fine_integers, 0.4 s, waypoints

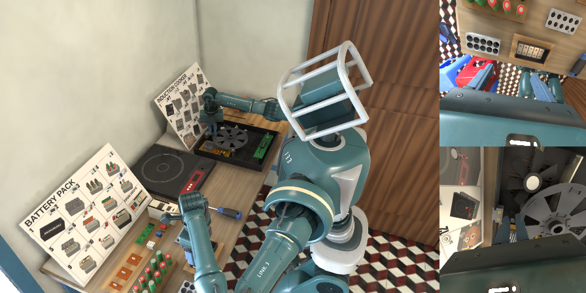R 592 -372 857, -1 0 -100, -91 -42 0, 13. L 312 312 970, 0 -1 -100, 1 -100 1, 80. Base. Camera -23 805 1856, 34 -69 -64, -91 -41 -4
59179,-37214,85716,26451,-16934,-104,1271,31208,31229,97007,31354,116,4,8000,0,0,0

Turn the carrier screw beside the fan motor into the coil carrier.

59226,-37200,85743,31214,-3785,-32,1271,31216,31239,96998,31355,116,1,8000,2,-1,1
